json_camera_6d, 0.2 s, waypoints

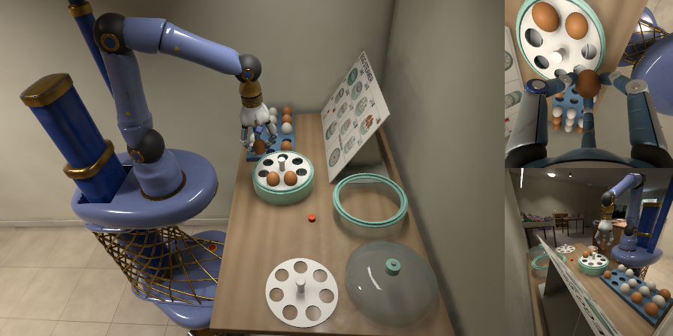R 20 -76 995, 13 72 68, -92 -16 35, 36, tips 0 -27 147, 22 13 147, -23 12 146. Base. Camera 780, -13 -73 -67
{"arm": {"position": [0.020, -0.076, 0.995], "rotation": [-0.361, 0.671, -0.648, -0.924, -0.159, 0.349], "gripper": 0.036, "thumb": [0.000, -0.027, 0.147], "index": [0.022, 0.013, 0.147], "middle": [-0.023, 0.012, 0.146]}, "base": [0.000, 0.000, 0.000]}

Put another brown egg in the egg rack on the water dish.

{"arm": {"position": [0.023, -0.054, 0.983], "rotation": [-0.288, 0.673, -0.681, -0.948, -0.101, 0.302], "gripper": 0.022, "thumb": [0.000, -0.020, 0.144], "index": [0.014, 0.007, 0.143], "middle": [-0.015, 0.007, 0.143]}, "base": [0.000, 0.000, 0.000]}
